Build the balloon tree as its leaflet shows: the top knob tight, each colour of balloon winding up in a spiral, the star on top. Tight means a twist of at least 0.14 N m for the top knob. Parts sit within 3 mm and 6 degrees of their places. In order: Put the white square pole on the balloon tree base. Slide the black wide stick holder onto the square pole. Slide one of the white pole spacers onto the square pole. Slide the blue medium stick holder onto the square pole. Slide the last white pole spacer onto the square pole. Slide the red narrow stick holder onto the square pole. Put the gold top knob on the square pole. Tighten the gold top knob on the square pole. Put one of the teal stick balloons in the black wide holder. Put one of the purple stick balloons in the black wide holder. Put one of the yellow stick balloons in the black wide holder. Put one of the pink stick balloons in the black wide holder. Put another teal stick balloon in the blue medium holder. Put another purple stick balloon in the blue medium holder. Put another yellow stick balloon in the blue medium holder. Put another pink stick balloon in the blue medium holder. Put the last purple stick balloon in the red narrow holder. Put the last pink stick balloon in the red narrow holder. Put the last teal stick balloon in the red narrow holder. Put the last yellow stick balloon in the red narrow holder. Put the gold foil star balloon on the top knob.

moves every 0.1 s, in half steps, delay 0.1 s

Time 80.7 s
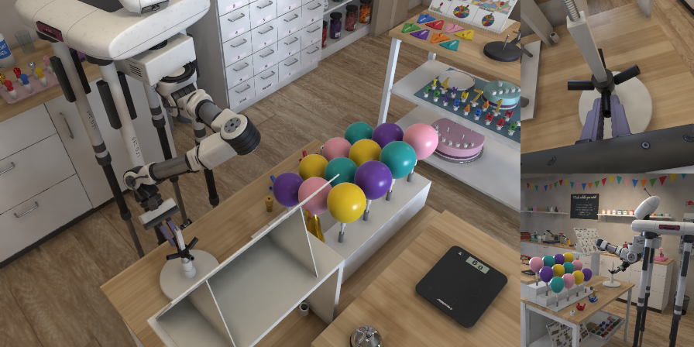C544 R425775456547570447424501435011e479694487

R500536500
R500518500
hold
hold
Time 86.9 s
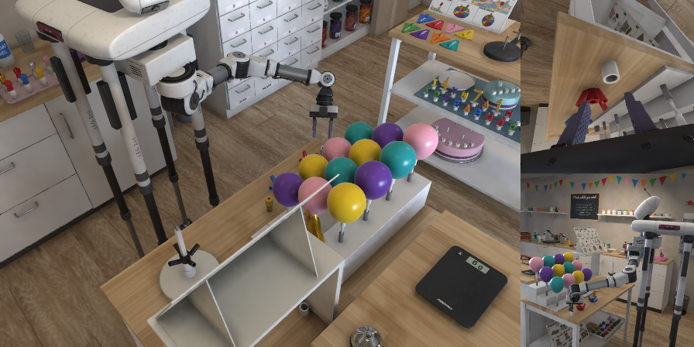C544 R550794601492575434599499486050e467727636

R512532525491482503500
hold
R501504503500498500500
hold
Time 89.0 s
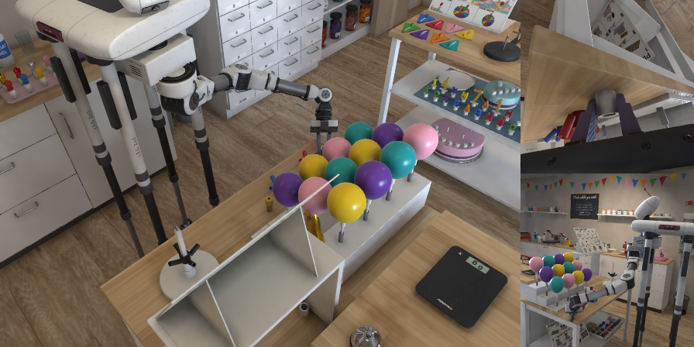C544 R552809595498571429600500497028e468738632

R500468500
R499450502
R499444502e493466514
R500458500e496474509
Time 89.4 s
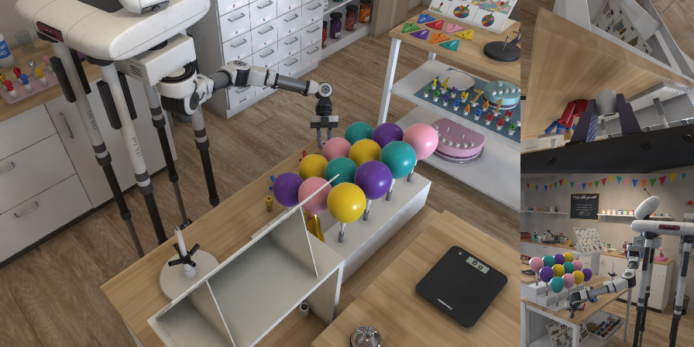C544 R552801595498571429600500497028e467735634

R500480500e499486504
hold
hold
R500500500
R494486491500502500500
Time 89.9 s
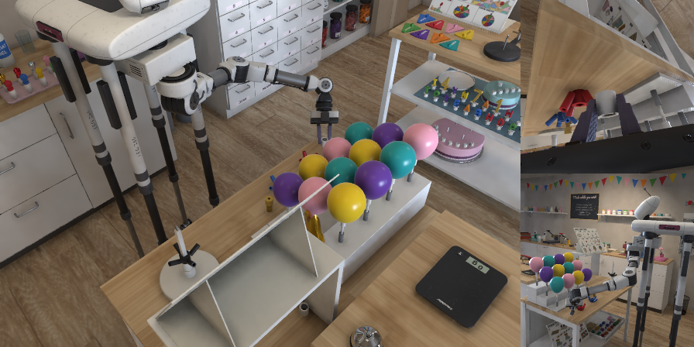C544 R552797595498571429600500497028e466731635

R481460475501506498500
R461446454504512498500
R441452434504518498500
R431464420503522499500
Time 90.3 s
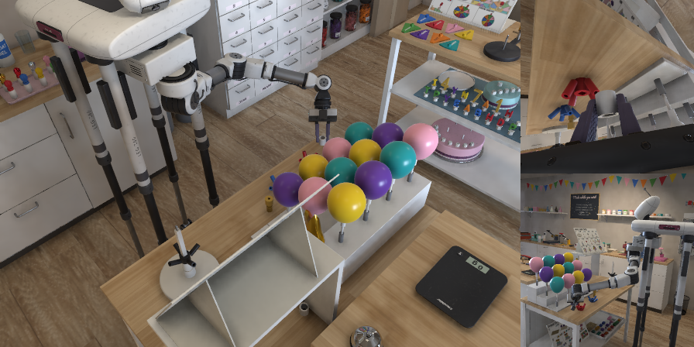C544 R548791590496572431600499493028e463728638

R427468415503524499500
R427468415506524499500
R427466415506522499500
R427466415504522498500e499468504
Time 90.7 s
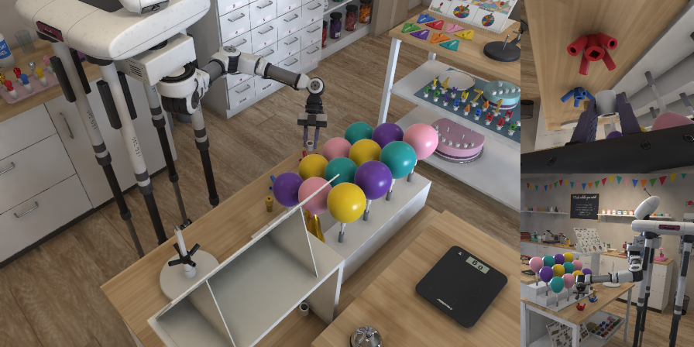C544 R533783573486574435597498477028e458722641

R427468415503524499500
R427468415503524499500
R427466415503522499500
R427466415503522499500
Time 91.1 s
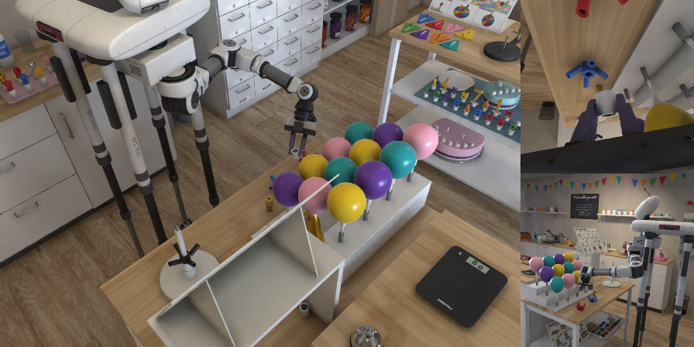C544 R518776555476577440592498461028e459716641

R427466415503524499500
R429466416502524501500
R429466416502522501500
R429464416499522502500
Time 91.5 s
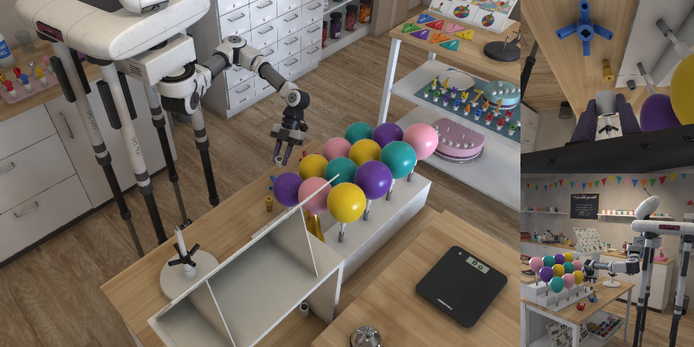C544 R503769537467578447584499446028e466711638

R427464415499524502500
R429466416501524503500e571474449
R429466416502522501500e574474441
R429464416499522502500e572484435
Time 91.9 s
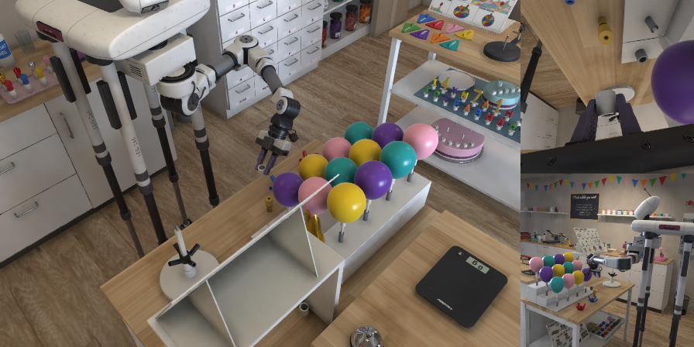C544 R488762519458578454574500433028e479707630

R429464416499522502500e574484427
R428466418499524502500e575482411
R429468416498524503500
R429466416498522503500
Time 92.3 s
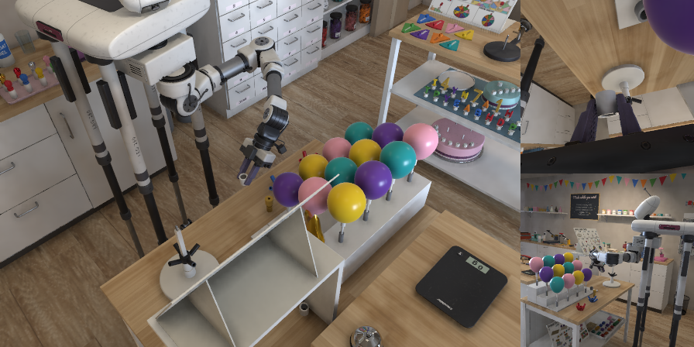C544 R473755502451578462562501422028e495702614

R428466418498522503500
R428466418497522505500
R428466418497522505500
R428464418497522505500
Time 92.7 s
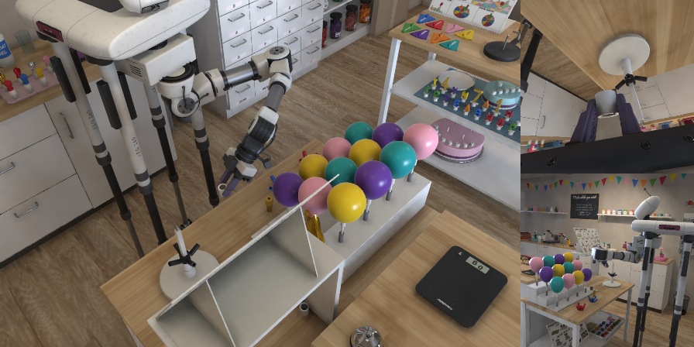C544 R458748484443576470548502412028e508700590

R428464418497522505500e524488371
R429464416497522505500e513488369
R429464416497520505500e503492370
R431468420497520505500e495496376
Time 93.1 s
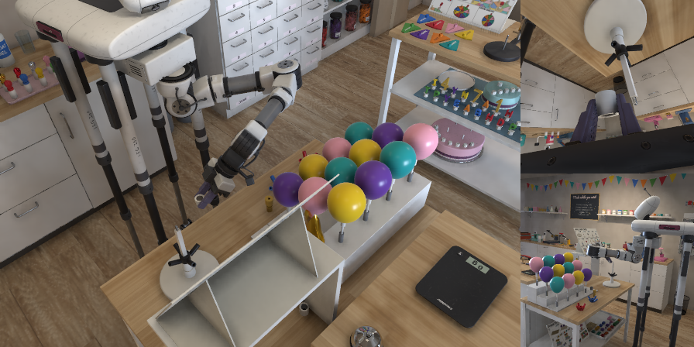C544 R443740467436574479533501406028e514698563

R435474425497520505500
R448492441497516505500
R471520468
R491530489497502501500
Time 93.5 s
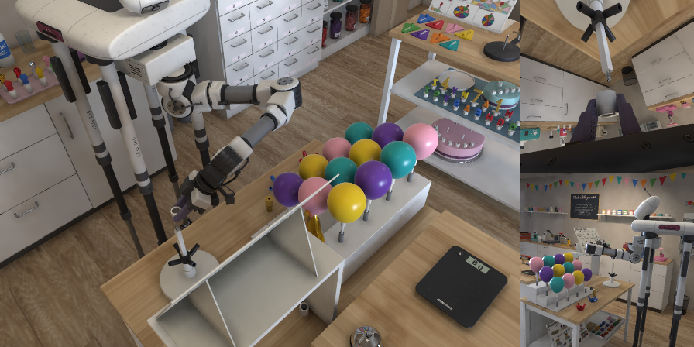C544 R430735451431571487519501402028e512698538

R498518499
hold
hold
hold
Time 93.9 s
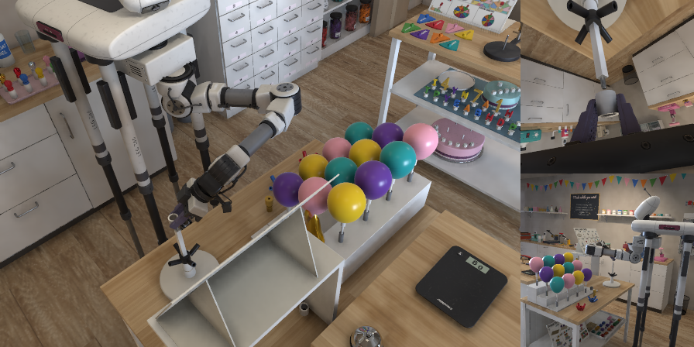C544 R428739450431571487518500402028e512700537

R503510499
R503522499
R503530499502500501500
R502532501
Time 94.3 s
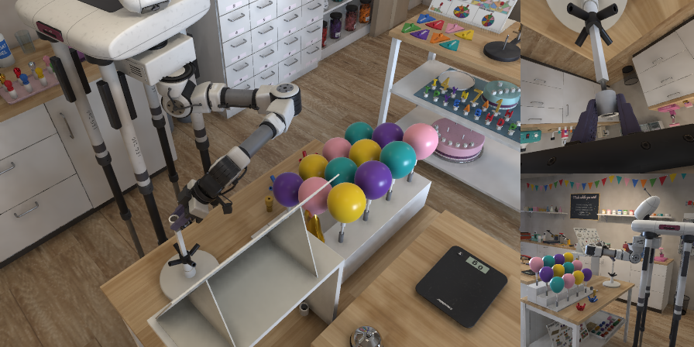C544 R429741450431571487518500402028e512701537

R500534500
R499542502
R500556500
R502568501
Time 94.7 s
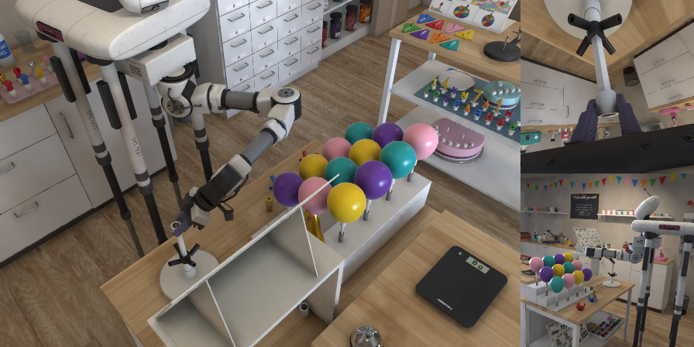C544 R429749450430571487518500402028e512706536

R500574500
R500576500
R500574500e498530496
R500568500
